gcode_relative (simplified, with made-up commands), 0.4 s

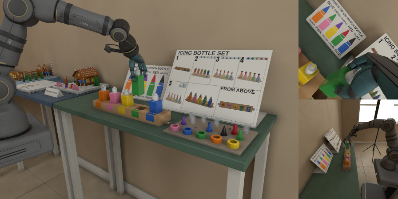R 530 -146 169, 0 1 -100, 96 26 0, 34, tips 14 14 104, 18 61 105, 4 61 105. Base. Camera -9 -855 329, 62 74 -28, 76 -65 -4

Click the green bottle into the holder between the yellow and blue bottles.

G91 G1 X-0.7 Y-7.7 Z-27.0 A-0.4 B0.1 C-2.8 S19.6
